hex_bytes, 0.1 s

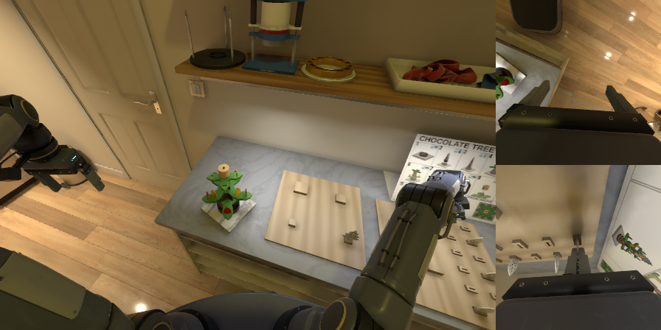R 791 679 375, 54 82 -20, 34 0 94, 2. L -474 422 334, 0 100 0, -100 0 -3, 110. Base. Camera 1586, 0 71 70, 100 0 0

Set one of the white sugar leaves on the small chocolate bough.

7FD7FF7F3800800800FF8800800800800800800000800800800
